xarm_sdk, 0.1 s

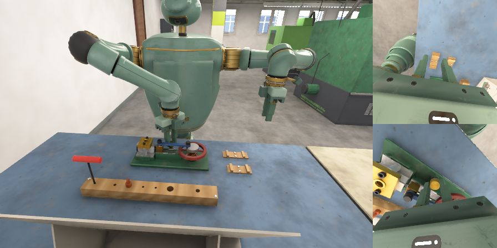R 354 -68 62, 0 0 -100, -62 79 0, 24. L 383 301 183, 0 0 -100, 99 -17 0, 34. Base. Camera 982 -75 473, -88 10 -46, 10 99 2
right.set_servo_cartesian([353.9, -67.9, 62.0, -179.9, 0.0, -141.9])
right.set_gripper_position(188)
left.set_servo_cartesian([382.7, 300.6, 183.2, -179.9, 0.0, 80.1])
left.set_gripper_position(261)
base.move(0.0, 0.0, 0.0)

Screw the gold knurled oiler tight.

right.set_servo_cartesian([354.3, -67.9, 61.6, -179.9, -0.1, -154.4])
right.set_gripper_position(120)
left.set_servo_cartesian([382.7, 300.6, 183.1, -179.9, 0.0, 80.1])
